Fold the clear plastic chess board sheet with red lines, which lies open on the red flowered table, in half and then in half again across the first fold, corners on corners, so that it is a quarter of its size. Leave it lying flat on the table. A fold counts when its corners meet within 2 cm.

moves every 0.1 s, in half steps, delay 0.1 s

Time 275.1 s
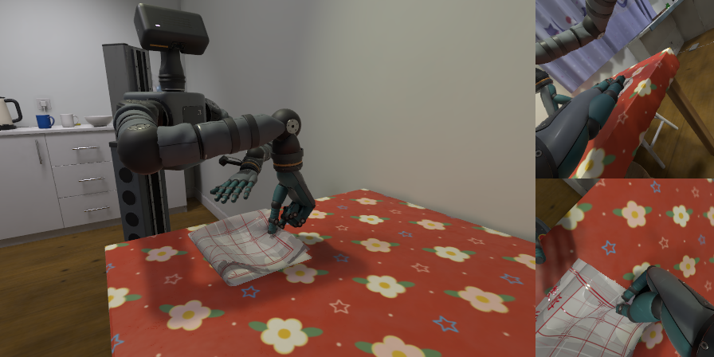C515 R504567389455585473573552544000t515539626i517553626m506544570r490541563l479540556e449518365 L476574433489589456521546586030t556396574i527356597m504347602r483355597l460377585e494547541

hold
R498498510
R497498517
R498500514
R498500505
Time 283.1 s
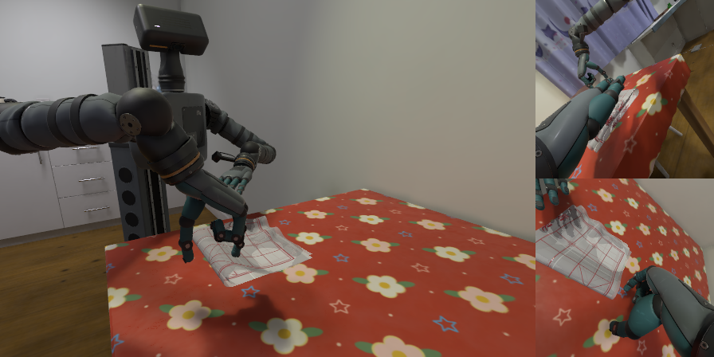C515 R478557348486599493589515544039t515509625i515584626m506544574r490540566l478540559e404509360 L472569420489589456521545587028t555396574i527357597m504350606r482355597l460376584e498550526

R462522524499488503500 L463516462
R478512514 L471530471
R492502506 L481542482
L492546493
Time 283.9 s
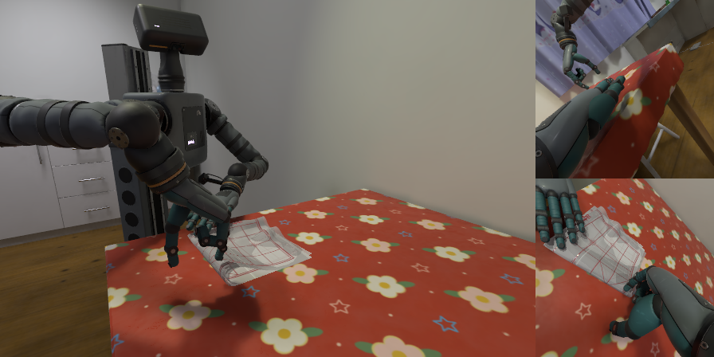C515 R471560351486599491585517549039t515509625i515584626m506544574r490540566l478540559e398506362 L464584411489589456521546586028t555396574i527357597m504350606r482355597l460376584e490560517

L499530503
L499518503m500497496
Lm500501500
Lm500500499
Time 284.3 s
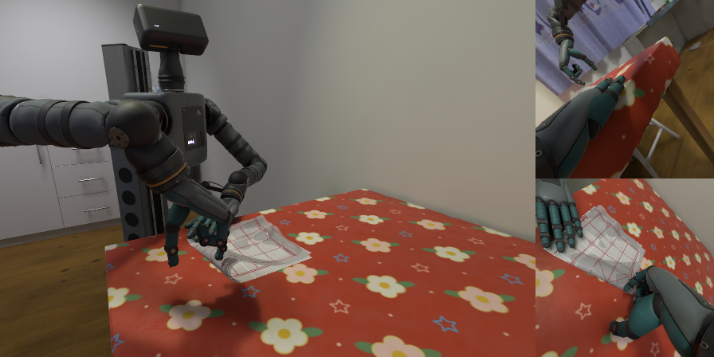C515 R471560351486599491585517549039t515509625i515584626m506544574r490540566l478540559e398506362 L464589411489588454521547586030t555396574i527356596m504346602r482355597l460376584e489561518

Lt502500500m500500499
Lm500500498
R504498505 Lt499499500m500500498
R531498519499500503500 L499500503t498499500i500501501m501500497
R561496536498500505500 L500498500t499500500m501500496
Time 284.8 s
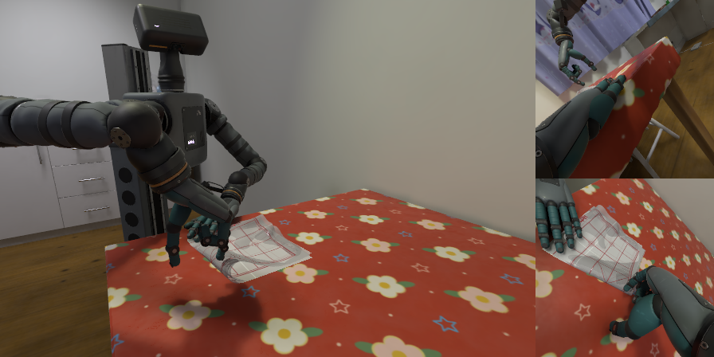C515 R473560352485599491585517549039t515509625i515584626m506544574r490540566l478540559e398507362 L464589411489588454521547586030t557396574i527356596m504346601r482355597l460376584e489561518

R573496544496500506500 L500498500t499500500m501499495
R571494544495500504500 Lt501500500m500500499
R571494544497500503500e577520491 L499498503t501500500m500501503r500501501
R571496544497500503500e581516498 Li500501502
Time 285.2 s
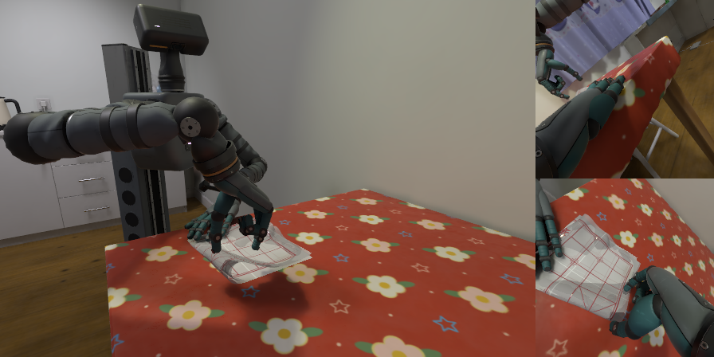C515 R489560361481598489584522549039t515509625i515584626m506544574r490540566l478540559e412513358 L464589411489589455521546586030t556396574i527356596m505345598r482355597l460376584e489561518

R571498544497500503500e579516504 Lt499500500m499502503
R569502545497500503500e581514509 Lt501500500m499502503
R562508540 Lt499500500i499501501
R552516536
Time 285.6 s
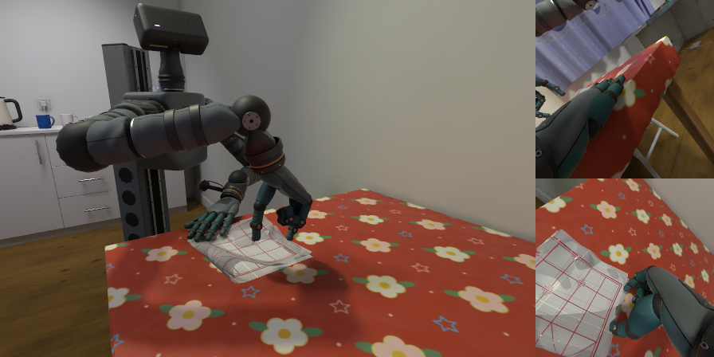C515 R505560370477597487584526549039t515509625i515584626m506544574r490540566l478540559e430516359 L464588411489589455521546586030t556396574i527356597m504347601r482355597l460376584e489561518

R537526527 Lm500500502
R524532518
R510530508
R502526504 Li500501501
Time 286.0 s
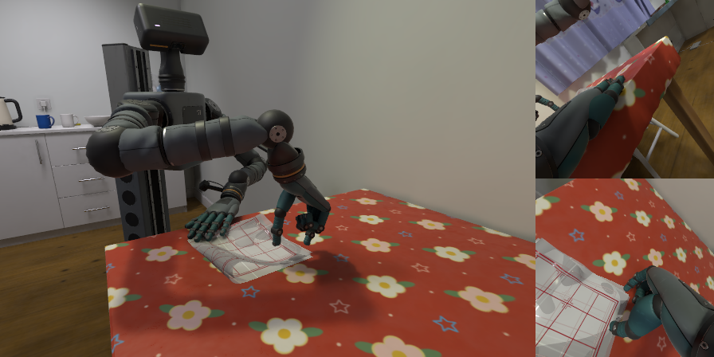C515 R512566375478597487584526548039t515509625i515584626m506544574r490540566l478540559e439519361 L464588411489589455521546586030t555396574i526356597m504346601r482355597l460376584e489561518

R499514503 Lm500501501
hold
R498500501
Lm500501501
Ri499501499 Lm500502501
hold
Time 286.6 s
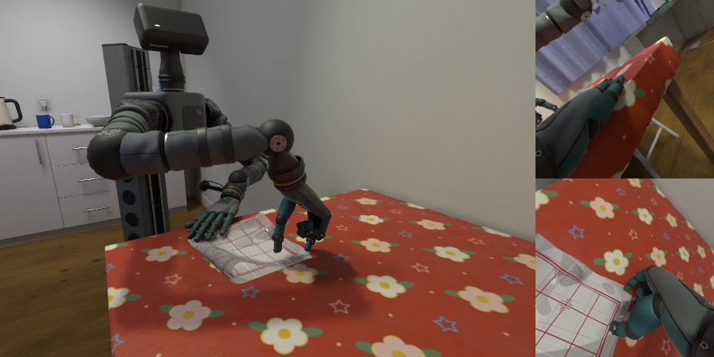C515 R512569375478597487584525549039t515509625i515584626m506544574r490540566l478540559e439520361 L464588411489589455521546586030t555396574i526357597m504346602r482355597l460376584e489561518

hold
R498500501i500501500 Lm500501502
hold
hold
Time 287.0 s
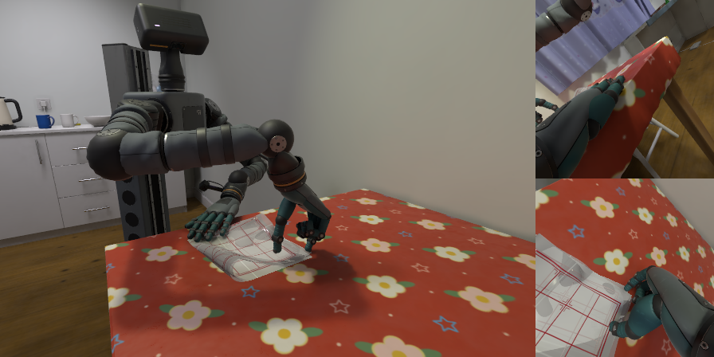C515 R512569374478597487584525549040t515509625i515584625m506544574r490540566l478540559e439520361 L464588411489589455521546586029t555396574i527357597m504346601r482355597l460376584e489561518

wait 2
Li500501500
R499500498 Lm501502502
R497500493
R498500490i500501501
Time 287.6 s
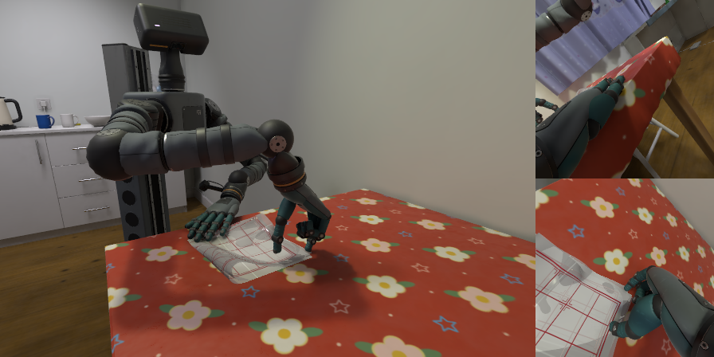C515 R512569374478597487584525549040t515509625i515585625m506544574r490540566l478540559e439520361 L464588411489589455521546586029t555396574i527357597m504346602r482355597l460376584e489561518

R497500488 Li501500501m500502502
R497500488
R497502488
R496502491i500499500 Li499500500
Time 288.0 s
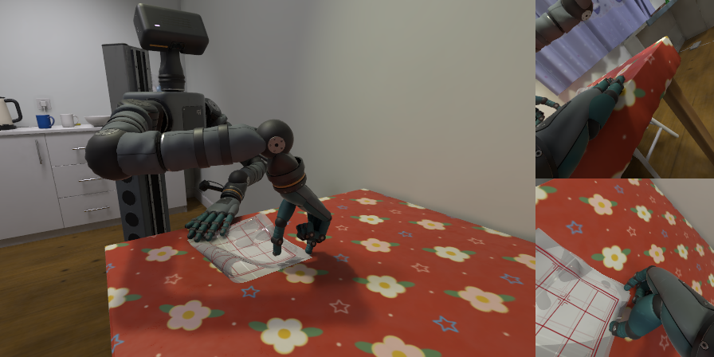C515 R512569372478597488584525549041t515509625i515586626m506544574r490540566l478540559e439520361 L464588411489589455521546586029t555396574i527357597m505347602r482355597l460376584e489561518

hold
hold
Ri500498500 Lm500502503
Ri500498499
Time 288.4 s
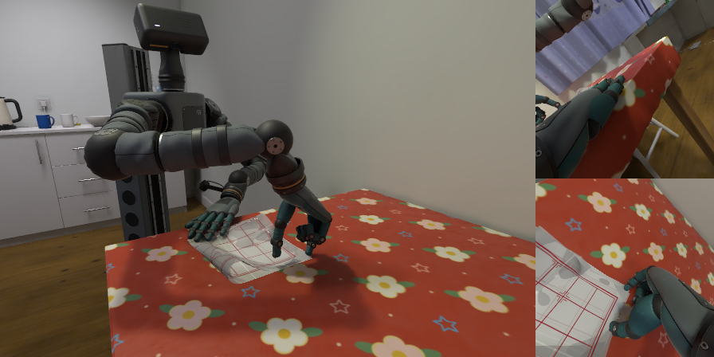C515 R512569370479597488584525549041t515509625i515586626m506544574r490540566l478540559e438520361 L464588411489589455521546586029t555396574i527357597m505346602r482355597l460376584e489561518

L498496501
L498492501
L498486501
L499484503
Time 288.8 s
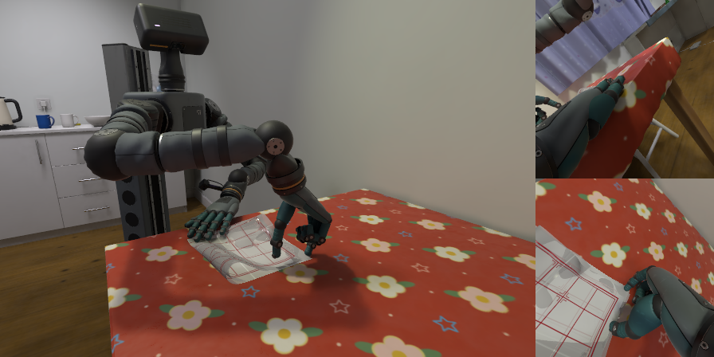C515 R512569370478597488584525549040t515509625i515584625m506544574r490540566l478540559e438520361 L464587411489589456521546586029t555396574i526357597m504348604r482355598l460376584e489561518

L499484503m500499499
L498486501m500498498
Ri499499501 L498486501
L498484501m500499498
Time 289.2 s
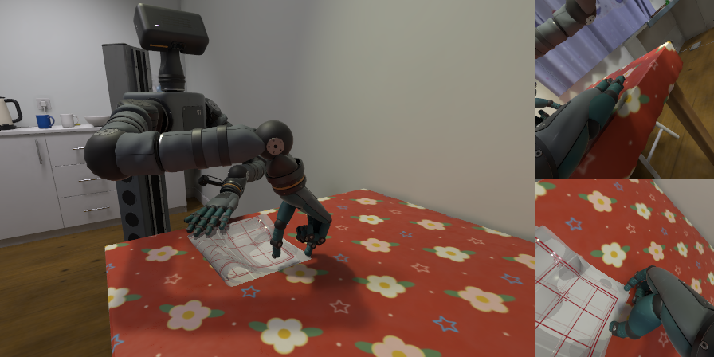C515 R512569370478597487584525548040t515509625i515584625m506544574r490540566l478540559e438520361 L464584411489589456521546586029t555396574i526357597m504347602r482355598l460376584e490560517

L501482502m500500499
L501482502
L499478503
Ri500501500 L498472501m500501500
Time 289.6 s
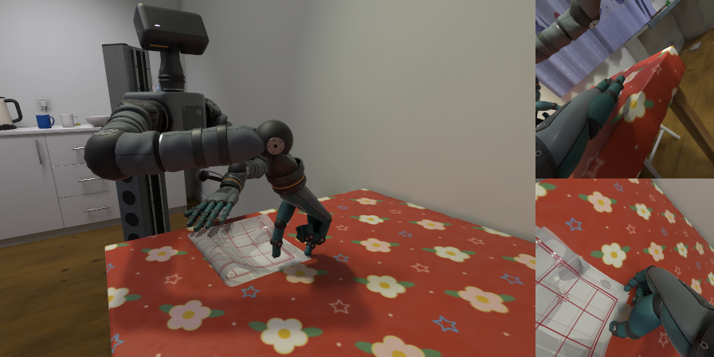C515 R512569370478597488584525549039t515509625i515583626m506544574r490540566l478540559e438520361 L464580411489589456521546587028t555396574i526357597m504349605r482355598l460376584e491559517

L498476501
Lm500497495
hold
Ri500501499
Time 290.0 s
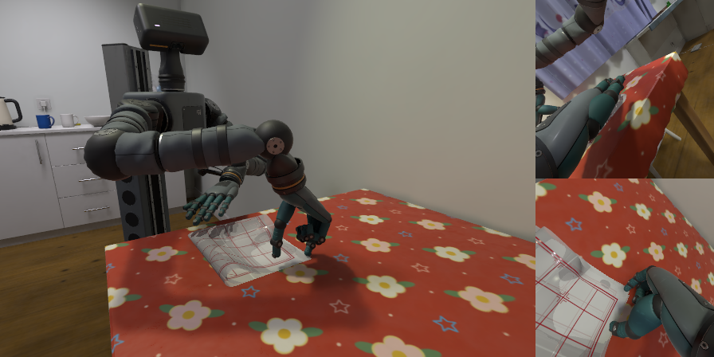C515 R512569370478597488584525549040t515509625i515584626m506544574r490540566l478540559e438520361 L464577411489589456521546586027t555396574i526357597m504351608r482355598l460376584e492558516

hold
R499494503 L504494514
R502478504 L513486534m500501500
R504466505 L520482548m500497496
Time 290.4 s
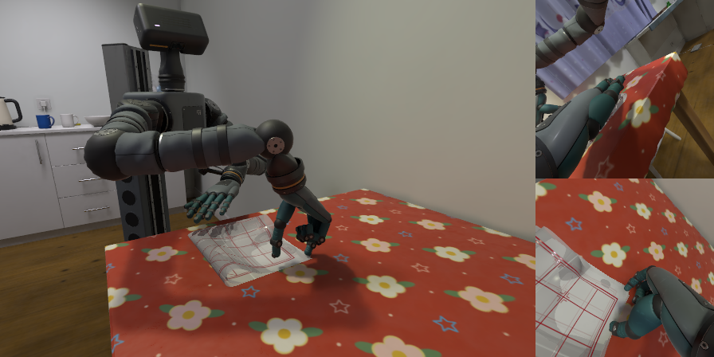C515 R512568370478597487584526549040t515509625i515585625m506544574r490540566l478540559e438520361 L465576413489589456521546587028t555396574i526357597m504350606r482355598l460376584e492558517

R502464504499502498500 L520482553
R497464499501506497500 L520482553
R495462494503508497500i500500501 L521482550
R494460487502510495500 L521482550e513460551
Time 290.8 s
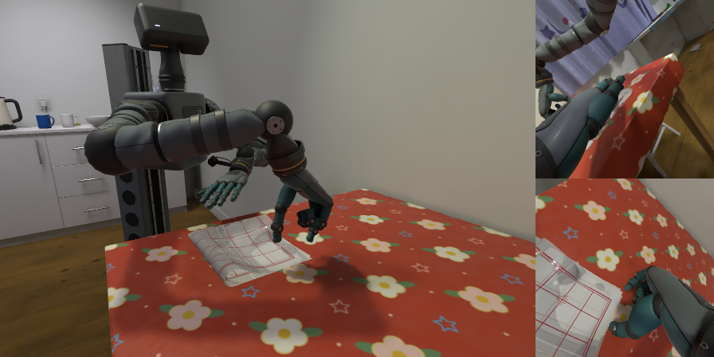C515 R512560370479597488585524546040t515509625i515585625m506544574r490540566l478540559e439518361 L470572424490589455521546586028t555396574i526357597m504350606r482355598l460376584e495553528

R493460479501512493500 L521482550
R488462470503514492500 L521482550
R485464463504514494500 L521482550
R483466453502512495500 L516486539
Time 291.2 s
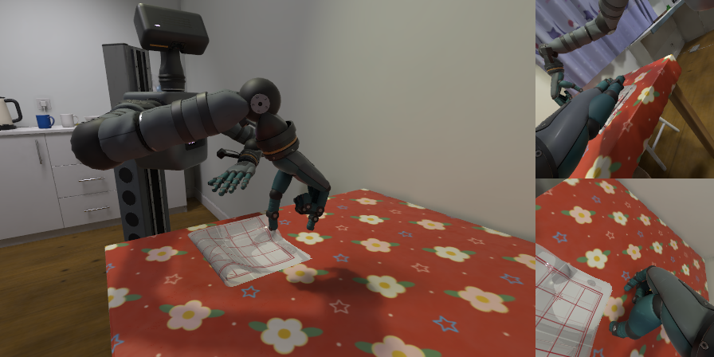C515 R510552364483598492591519538040t515509625i515585626m506544574r490540566l478540559e435515360 L475568435489589455521546586028t555396574i526357597m504350606r482355598l460376584e496544541

R482470447502512495500 L507494519
R479476439502512495500
R474478435502512495500
R472482429502512495500
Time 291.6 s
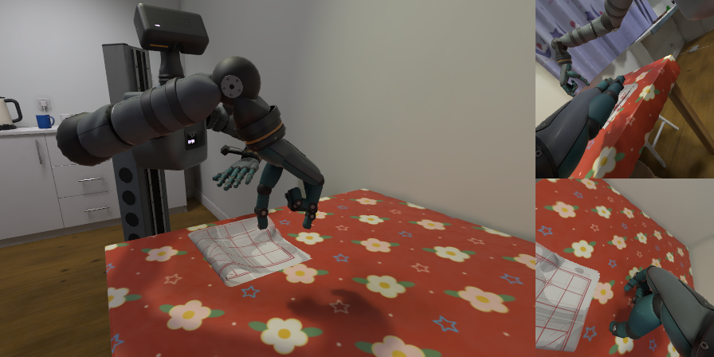C515 R506546351487599496594514530040t515509625i515585626m506544574r490540566l478540559e431513359 L477566439489589456521546586028t555396574i526357597m504350606r482355598l460376584e496540546

R471488423501512493500
R477494440500510496500
R488498475
hold
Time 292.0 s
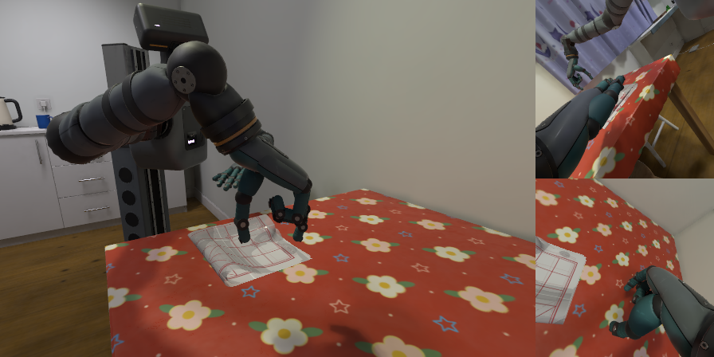C515 R501544337490599498597510522040t515509625i515585626m506544574r490540566l478540559e428513358 L477567439489589456521546586028t555396574i526357597m504350606r482355598l460376584e496540546

hold
hold
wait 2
R498498505
hold
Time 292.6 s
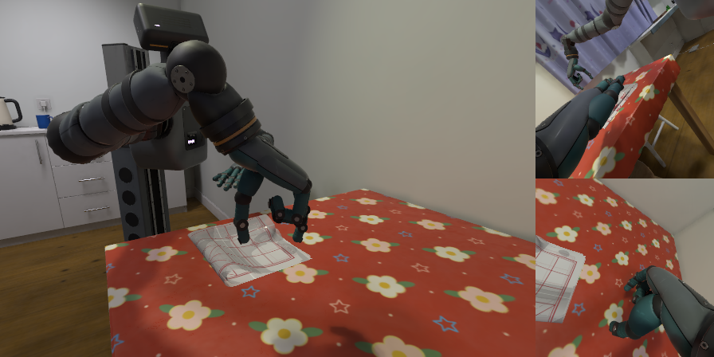C515 R501544337490599498597510522040t515509625i515585626m506544574r490540566l478540559e428512358 L477567439489589456521546587028t555396574i526357597m504350606r482355598l460376584e496540546

R499498503
hold
hold
hold
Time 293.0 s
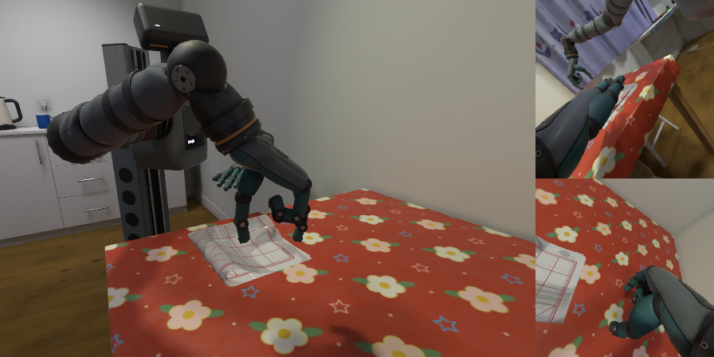C515 R501544337490599498597510522040t515509625i515585626m506544574r490540566l478540559e428512358 L477567439489589456521546586028t555396574i526357597m504350606r482355598l460376584e496540546

hold
hold
hold
hold
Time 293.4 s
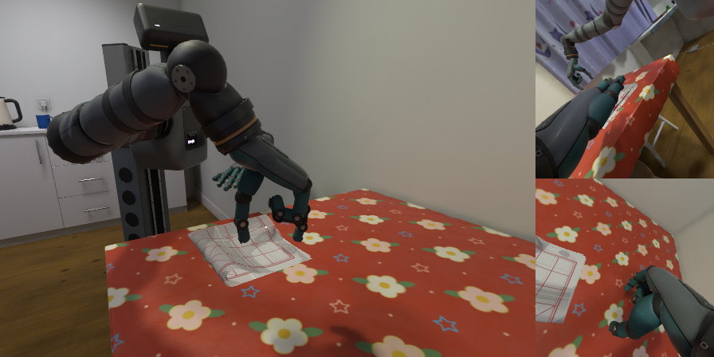C515 R501544337490599498597510522040t515509625i515585626m506544574r490540566l478540559e428512358 L477567439489589456521546586028t555396574i526357597m504350606r482355598l460376584e496540546

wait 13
Lm500501500
Lm500497496
done
